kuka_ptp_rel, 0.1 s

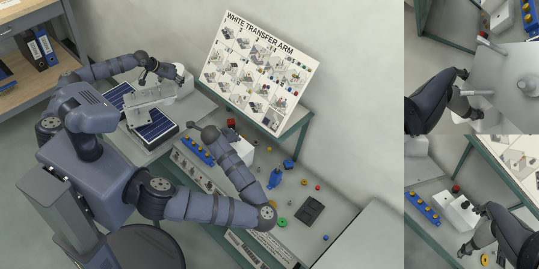R joints 60 61 -55 134 52 -91 63, 460 -219 951, 0 0 -100, 100 0 0, 96, tips 15 -12 123, 21 106 124, 4 106 125, -13 107 122, -28 104 102. L joints 75 42 -76 77 84 -49 -43, 689 209 899, 36 15 -92, -40 92 -1, 82, tips 14 4 124, 25 -93 126, 7 -94 125, -10 -42 56, -22 -41 51. Torso joints 639. Base. Camera -285 -642 2101, 51 36 -78, 55 -83 -2

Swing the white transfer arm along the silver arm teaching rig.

L: PTP_REL {A1 0.30, A2 -0.60, A3 -0.59, A4 0.43, A5 -3.07, A6 -0.11, A7 4.48}
L: GRIP(67.5)
